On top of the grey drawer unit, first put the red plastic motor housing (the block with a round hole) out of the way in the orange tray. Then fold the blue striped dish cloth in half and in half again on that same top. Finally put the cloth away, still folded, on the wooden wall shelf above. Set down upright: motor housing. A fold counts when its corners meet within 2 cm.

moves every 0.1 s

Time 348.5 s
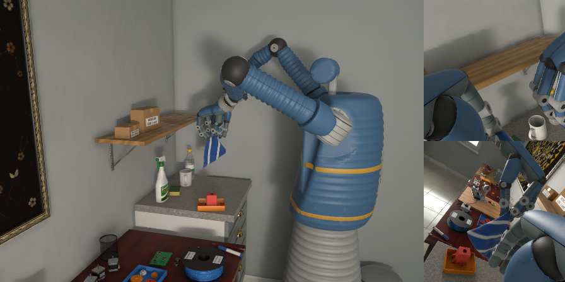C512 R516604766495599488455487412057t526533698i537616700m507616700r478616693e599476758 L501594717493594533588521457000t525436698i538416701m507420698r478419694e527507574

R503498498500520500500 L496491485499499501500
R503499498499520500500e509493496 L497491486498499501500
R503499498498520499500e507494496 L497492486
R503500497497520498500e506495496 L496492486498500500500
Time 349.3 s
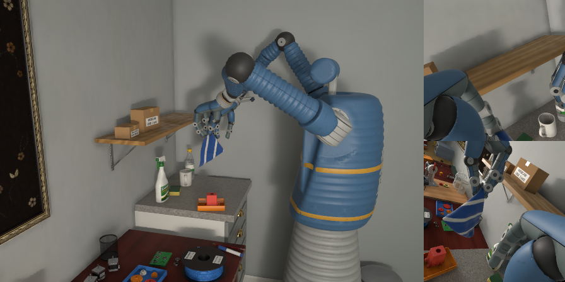C512 R517606765492599486419486443057t526533698i537616700m507616700r478616693e608469753 L497589707491595529588521457000t525436698i538416701m507420699r478419694e530504566

R502503494498520499500 L497492485499499501500
R502504494498520498500 L496492485
R502504494498519498500 L496491485498500501500
R502505493497519498500 L496492487
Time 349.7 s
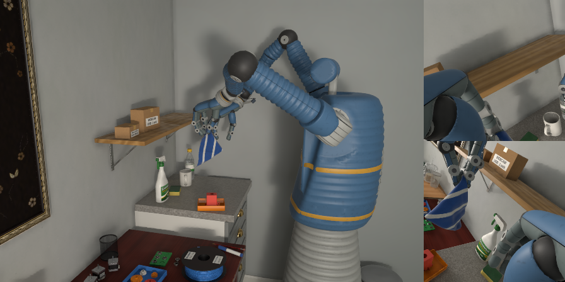C512 R517608763491598485407486465057t526533698i537616700m507616700r478616693e611466748 L495587703490595528588522457000t525436698i538416701m507420699r478419694e532503562

R502505493497520499500 L497493488498500500500e500503494
R502506493498520499500 L498494491
R502506493498520498500 L499495493
R502506492498519498500 L500496496
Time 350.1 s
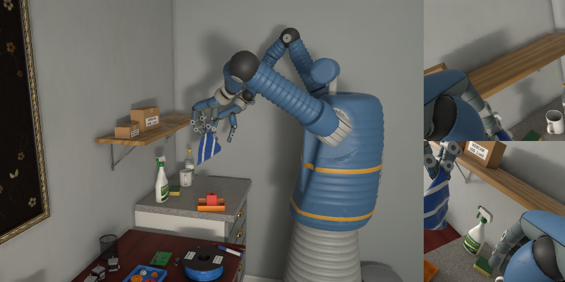C512 R517610762489598484402487486057t526533698i537616700m507616700r478616693e612464744 L494586700490596527588521457000t525436698i538416701m507420699r478419694e533503559

R502506492497519498500
R502507493495518499500
R502508493492516500500 L501498499
R502510492488513501500
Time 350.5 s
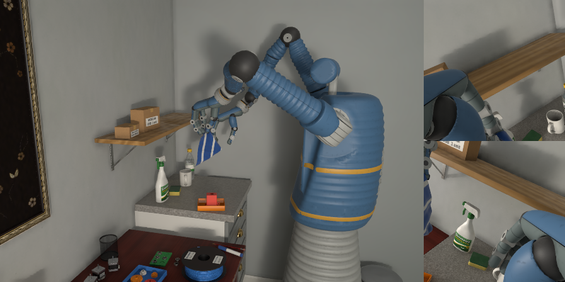C512 R517613759486597480401489512057t526533698i537616700m507616700r478616693e611464737 L494585699490596527588521457000t525436698i538416701m507420699r478419694e533503559

R502511491485511502500
R501513489483511503500
R500514487483511503500
R501515484483511503500
